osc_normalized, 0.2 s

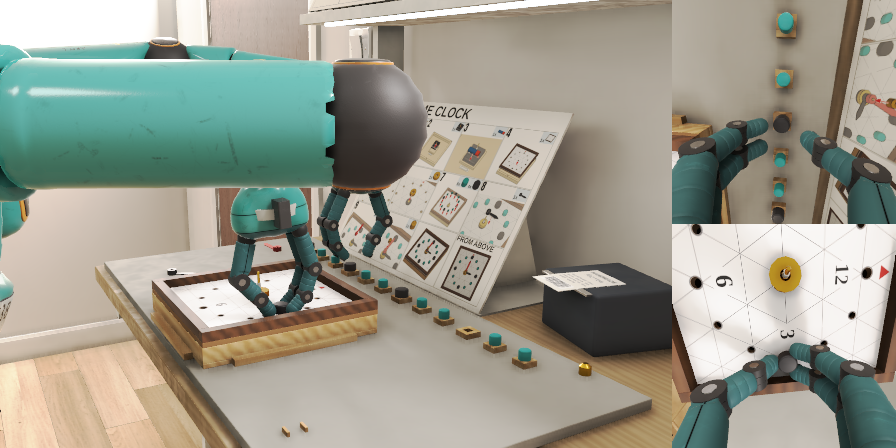R 434 -84 59, 7 0 -100, 100 -1 7, 9, tips 0 -13 145, 12 13 146, -12 13 146. L 646 110 55, -7 0 -100, 100 -1 -7, 30, tips 0 24 146, 12 -23 146, -12 -23 146. Base. Camera 121 -825 337, 45 86 -22, 88 -47 -1

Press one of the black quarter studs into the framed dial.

[0.002, 0.004, 0.011, 0.000, 0.000, 0.000, 1.00, 0.000, 0.000, 0.000, 0.000, 0.000, 0.000, 0.000, 0.000, 0.000, 0.000, 0.000, 0.000, 0.000, 0.000, 0.000, 0.51, 0.000, 0.000, 0.000, 0.000, 0.000, 0.000, 0.000, 0.000, 0.000, 0.000, 0.000, 0.000]
